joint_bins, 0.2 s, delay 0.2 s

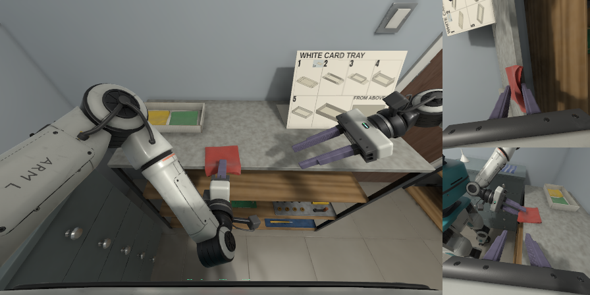R joints 101 77 -110 102 -37 64 -81, 416 -227 1010, 1 79 -61, 100 -1 -1, 50. L joints 90 -9 -136 118 -162 107 55, 444 -6 909, 94 -6 -34, -34 0 -94, 30. Torso joints 383. Base. Head 0 49. Camera 148 0 1350, 66 0 -75, 0 -100 0

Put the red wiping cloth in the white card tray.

128 128 128 128 128 128 128 99 128 128 128 128 128 129 128 3 128 128 128 128 128 128
